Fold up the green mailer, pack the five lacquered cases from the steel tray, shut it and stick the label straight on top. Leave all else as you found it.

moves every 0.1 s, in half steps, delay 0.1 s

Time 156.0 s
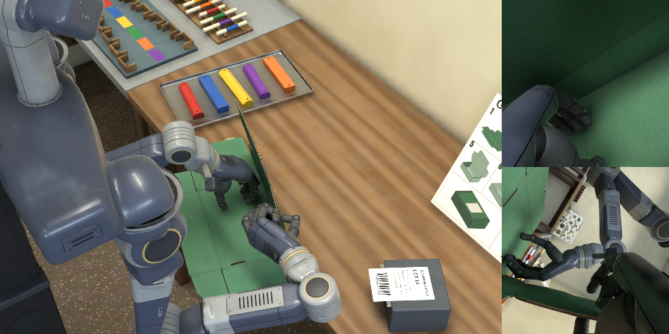C545 R510777499520509598402493520016t517526606i517570608m506544574r490540566l478539560e455791440 L488810536497600498409497459040t515481625i521426625m504425625r488425622l472423609e394791523

R540500513493508504500 Li499488501
R536502512493508504500t501500500
R530502511492506506500t500499500
R523502508493506504500
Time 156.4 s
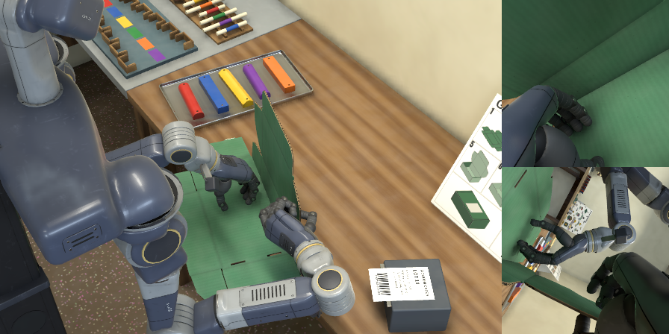C545 R518777502525515596404491526015t517527605i517570608m506544574r490540566l478539560e461791444 L488810536497600498409497459040t515481625i521426625m504425625r488425622l472423609e394791523

R517502507495506503500 L499516502
R509502505t500499501
hold
Rt501499501 Li500488501
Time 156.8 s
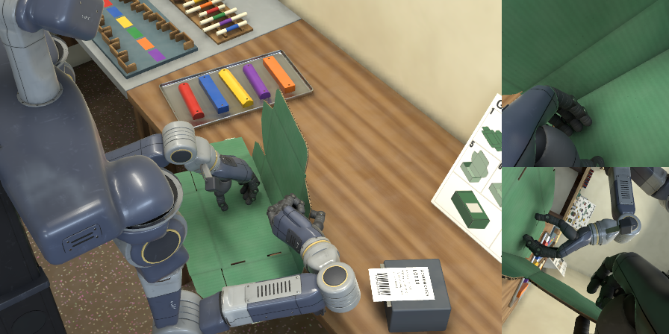C545 R521777503527518595405490529016t517526606i517570608m506544574r490540566l478539560e463791446 L488810536497600498409497459040t515481625i521426625m504425625r488425622l472423609e394791524

hold
R499500502
Li500487501
R501500502
hold
R501502502
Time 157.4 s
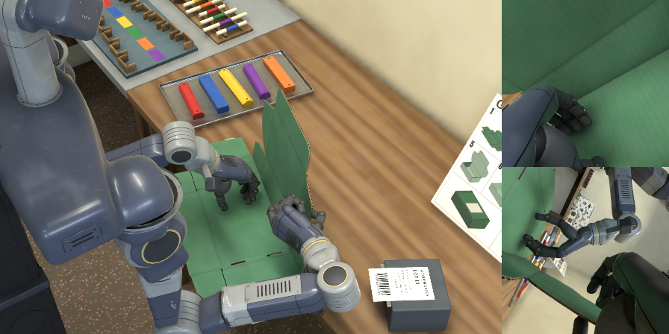C545 R521777503527518595405490529017t517524607i517570608m506544574r490540566l478539560e463791446 L488810536497600498409497459040t515481625i521426625m504425625r488425622l472423609e394791524

hold
Li501487501
Rt499500500
R507500504497502503500
R518502509492508508500 Li501486500
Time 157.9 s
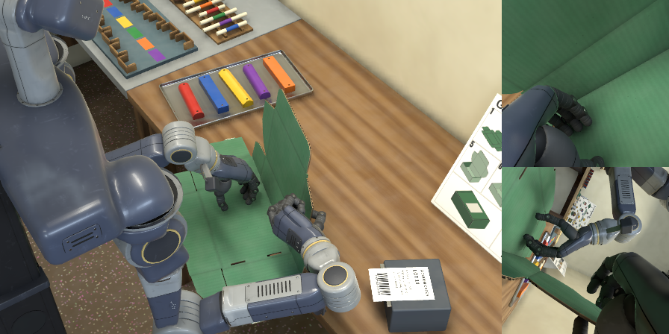C545 R522778503527518595405490529017t517524607i517570608m506544574r490540566l478539560e464791446 L488810536497600498409497459040t515481625i521426625m504425625r488425622l472423609e394791524

R528506512487512511500
R532508513486512513500
R530510511488510513500t500500499 Lm500498501
R526508510490506512500 Li500490501
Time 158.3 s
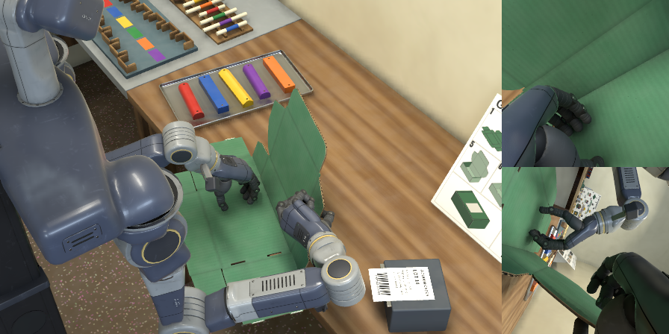C545 R527779505532528591408485537018t517524607i517570608m506544574r490540566l478539560e467790447 L488810536497600498409497459042t515481625i521423625m504426625r488425622l472423609e394791524

R517506507493504509500 Li500491501m500498501
R507502504 Li500492501
hold
Li500492501
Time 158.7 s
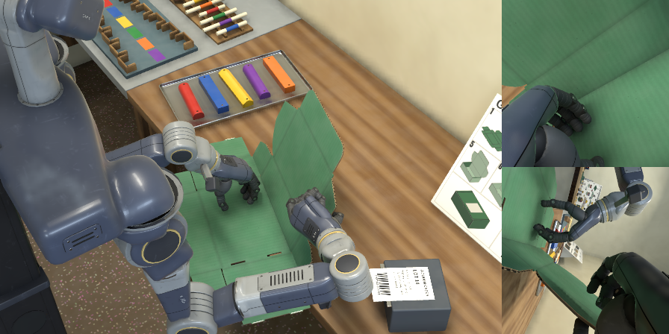C545 R531781506533534588410482541018t517524606i517570608m506544574r490540566l478539560e470790449 L488810536497600498409497459041t515481625i521423625m504426625r488425622l472423609e394791524

Rt501501500 Li500493501
R502502501498502501500
R507504504495504505500 Li499494502
R513506506493508510500
R518510509490512514500t500501501 Li499495502
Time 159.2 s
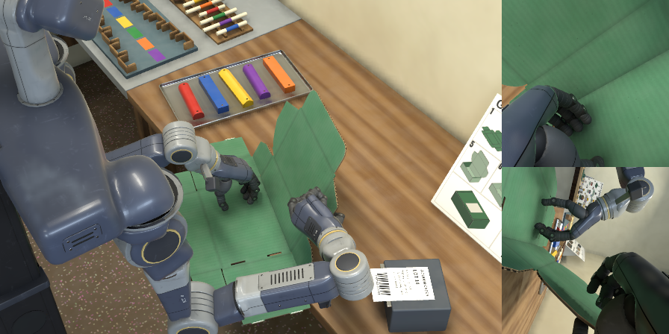C545 R532781506534537586412480543017t517524606i517570608m506544574r490540566l478539560e470789449 L488810536497600498409497459041t515481625i521424626m504425625r488425622l472423609e394791524

R524512509487514517500
R527514508486516519500
R525512499486518519500 Li500494500m500501500
R523510484484518518500t499499500 Li500494500
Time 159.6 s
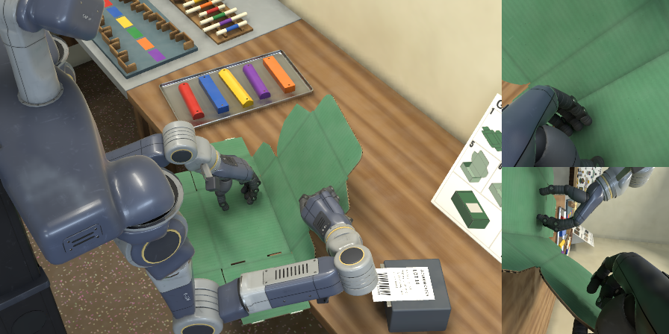C545 R538785508537550579420473554017t517525607i517570608m506544574r490540566l478539560e472789451 L488810536498600498409497459041t515481625i521425627m504424626r488425622l472423609e394791524

R518504472484520518500
R513498468485522517500 Li500495500m500502499
R507494469484522514500
R504492470484522514500 Li501495500
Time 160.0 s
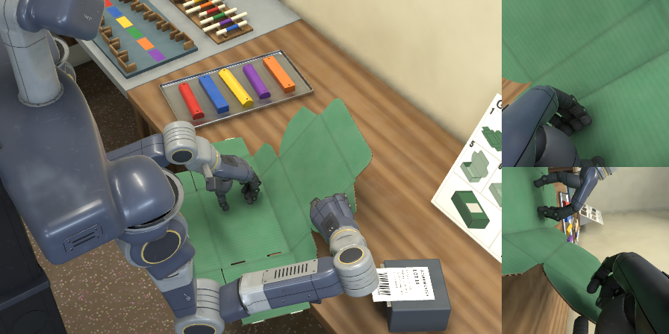C545 R542786501541563566434470569018t517524607i517570608m506544574r490540566l478539560e473789451 L488810536497600498409497459041t515481625i521425626m504425625r488425622l472423609e394791524

R500492471484522514500
R498490470484522514500 L496512501
R496488470484522514500 L496510501i500496501
R493488473485522517500 L496506501i500497501
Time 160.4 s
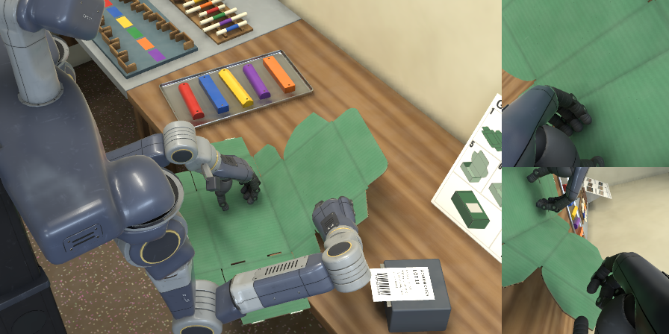C545 R542784494543575551450473582018t517524607i517570608m506544574r490540566l478539560e472789450 L488810536497600498409496459041t515481625i522424625m504426625r488425622l472423609e395791524

R490490476485520515500
R489490478488518513500
R488492482490514512500 Li499498501
R491492487493510510500 L496506499
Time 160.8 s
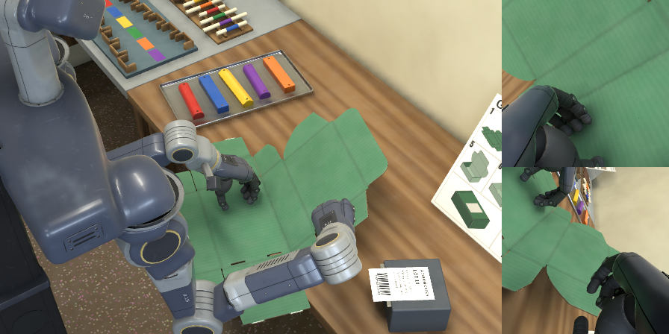C545 R540783488540584537465477591018t517524607i517570608m506544574r490540566l478539560e472789450 L488810536496600498409496459041t515481625i522424625m504426625r488425622l472423609e395791525

R494494492494506507500 Li499499501
hold
Li500499500
Li500500499
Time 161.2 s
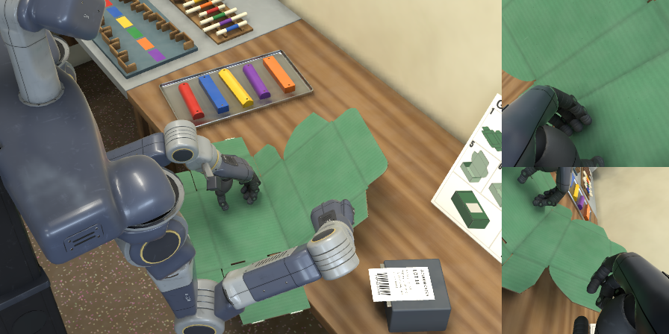C545 R539782486538587532470479593018t517524607i517570608m506544574r490540566l478539560e473789450 L488810536496600498409496459041t515481625i521424626m504426625r488425622l472423609e395791525

hold
Li500501500
R498500499 L496506501
hold
R497498497 Li500502501
Li500502500
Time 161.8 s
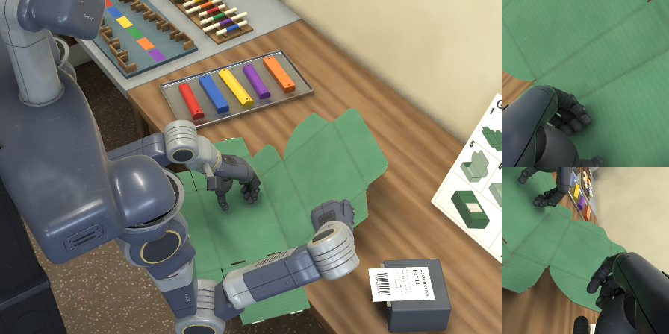C545 R539782486538587533470479593018t517524607i517570608m506544574r490540566l478539560e473789450 L488810536496600498409496459041t515481625i521424625m504426625r488425622l472423609e395791525

Li500502500
R498500501
Li500503500
Rt501498503i500503505m500500504r500500501
Rt501489513i500514515m499503521r500498512l501499504
Rt500476517i501527516m498525542r499508537l501500525
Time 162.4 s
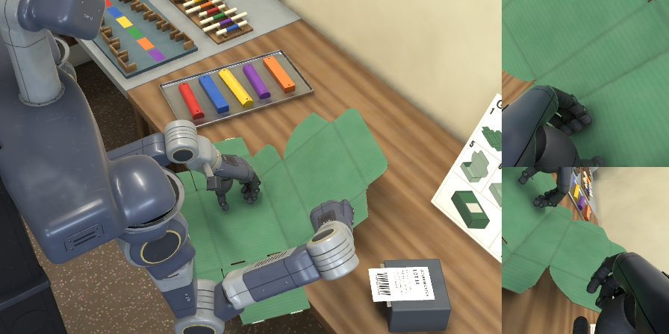C545 R539782486538587533470479593020t517523609i517572611m506543577r490540567l478539560e473789450 L488810536496600498409496459041t515481625i521425626m504426625r488425622l472423609e395791525

Rt499469512i503530509m498549544r496541553l497523546
Rt499476504i504518502m499558529r498568541l492558540
Rt499488499i503506500m500534511l492563517 Li499504499
Rt499494499i502503500m500519501r501525501l497538498
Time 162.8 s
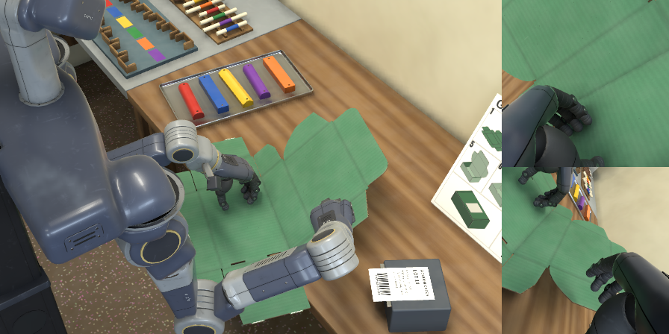C545 R539782486538587532470479593093t516491624i520604624m504595626r487589624l474576611e473789450 L488810536496600498409496459041t515481625i521425626m504426625r488425622l472423609e395791525

Rm500507499r500509498l501513495
Rl500506497
R496498499500502500500t499509501i500496501m500497499r500498499l500496502 L494504500
R487498494499506502500t499513502i500489501m500488500r500489500l500490504 L492496500
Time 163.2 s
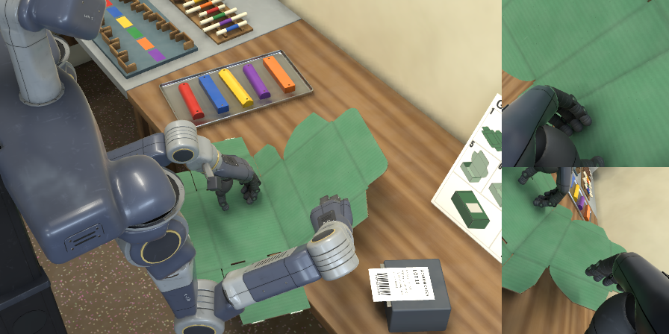C545 R539782486538587532470478593096t516488623i521604625m504606625r488606622l473601604e473789450 L488810536496600498409496459040t515481625i521426625m504426625r488425622l472423609e395791525

R476498489498512506500t500515501i500489500m500488500r500488500l500490504 L489486501i500503500
R463498483497518510500t500512500m500488500r500488500l500490502 L488472505i500500501
R454500481499524512500t500510500i500492499m500488500r500488500l500493501 L485468508i500498501
R449502481498528514500t500511500i500489500m500488500r500488500l500493501 L483470516500508500500
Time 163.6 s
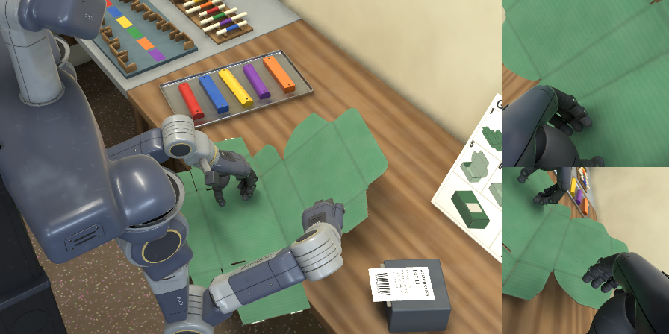C545 R533782483537589527481478596071t515505625i521592625m504591625r488591622l473587609e468790448 L486806537495600498409495459039t515481625i521428625m504426625r488425622l472423609e396791526

R448502485496532515500t500506500i500489500m500494500r500495500l500496500 L480476526500518500500i500498500
R450502492495532517500t500504500i500495500m500495500r500495500 L478482533500522500500
R455502498497532518500t500499500i501500500m500499500 L476484541500520500500
R458504501498532516500t500509499i500496500m500496500 L474486547500520500500
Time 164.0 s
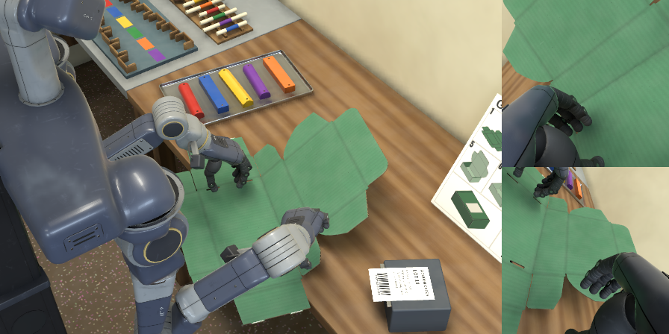C545 R522783481531594517507480598053t515513625i521581625m504581625r488582622l473582609e455791440 L482801543495600498405494471040t515481625i521426626m504426625r488425622l472423609e396791525

R461506506496532515500t500502500i500498500m500498500 L473488551500522500500
R466508511496532515500t501510499i500494500m500496500 L473490551500522500500
R469508514495534517500t500497500i500501500m500501500 L473492551500520500500
R470510519497534518500i500501500m500501500 L476496549500518500500
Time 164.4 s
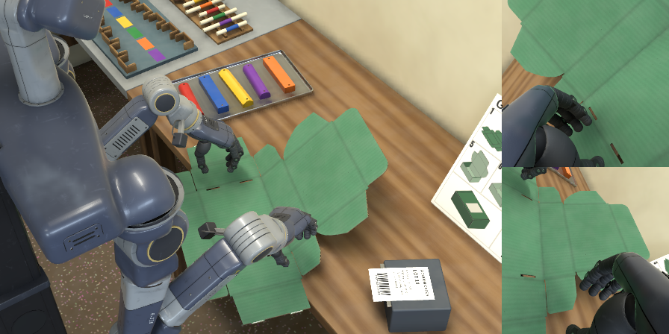C545 R515784482523597509530485594046t515517624i521578625m504579625r488580622l473582609e446790432 L478799553495600499401495484040t515481625i521425626m504426625r488425622l472423609e397791526

R471510521498532516500 L478498548500514500500
R475512522496532515500 L481502546
R476514525496532515500 L483506545500502500500
R479516529497532518500 L486510548
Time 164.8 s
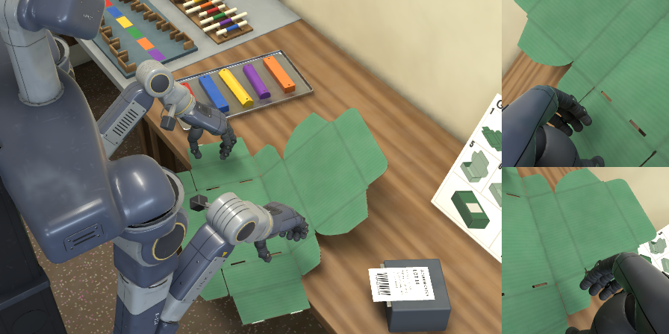C545 R508787487510599500556494582050t515515624i521579625m504580625r488580622l473582609e446789428 L473799565495600499400495495040t515481625i521425626m504426625r488425622l472423609e399791530

R481516530497532518500 L488512549
R483518532496530513500 L492512543
R481524536497524512500 L494512536
R488540549498514508500 L496512530
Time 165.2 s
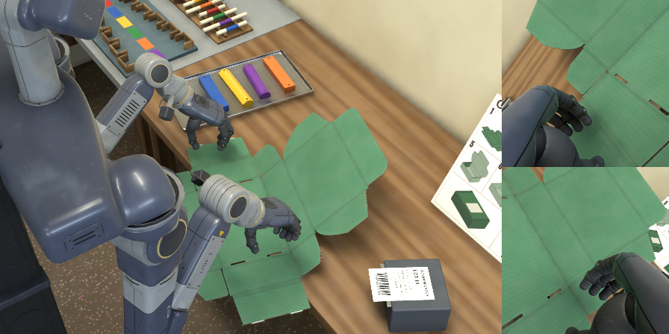C545 R504791494498600497574503567050t515515624i521579625m504580625r488580622l473582609e452790430 L471802575495600499400495495040t515481625i521425626m504426625r488425622l472423609e400791534

R496554559 L498508522
R503560549 L499504510
R510556530
R511546513
